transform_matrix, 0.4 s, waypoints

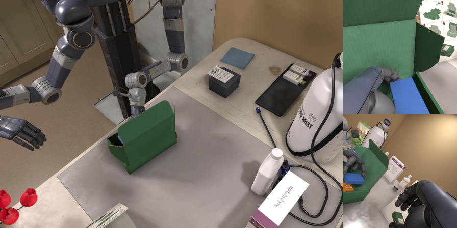R 275 -523 1000, 37 29 -88, 70 55 47, 31, tips 15 24 125, 21 70 126, 4 69 125, -13 70 121, -28 72 109. L 366 -232 850, 2 -56 -83, -100 -3 0, 79, tips 15 2 125, 24 -92 125, 6 -92 126, -10 -43 56, -22 -42 51. Base. Camera 981 -417 1719, -55 34 -76, 59 81 -6
right matrix: -0.617 0.695 0.368 0.275 0.787 0.545 0.290 -0.523 0.001 0.469 -0.883 1.000; gripper: 0.031; thumb: 0.015 0.024 0.125; index: 0.021 0.070 0.126; middle: 0.004 0.069 0.125; ring: -0.013 0.070 0.121; little: -0.028 0.072 0.109
left matrix: 0.024 -1.000 0.016 0.366 -0.827 -0.028 -0.561 -0.232 0.561 0.000 -0.828 0.850; gripper: 0.079; thumb: 0.015 0.002 0.125; index: 0.024 -0.092 0.125; middle: 0.006 -0.092 0.126; ring: -0.010 -0.043 0.056; little: -0.022 -0.042 0.051
base: 0.000 0.000 0.000

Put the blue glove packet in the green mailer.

right matrix: -0.617 0.695 0.369 0.274 0.787 0.545 0.290 -0.523 0.000 0.469 -0.883 1.000
left matrix: 0.011 -1.000 0.018 0.366 -0.822 -0.019 -0.569 -0.233 0.569 -0.008 -0.822 0.833; gripper: 0.064; thumb: 0.016 -0.024 0.126; index: 0.023 -0.075 0.125; middle: 0.006 -0.079 0.124; little: -0.021 -0.041 0.051
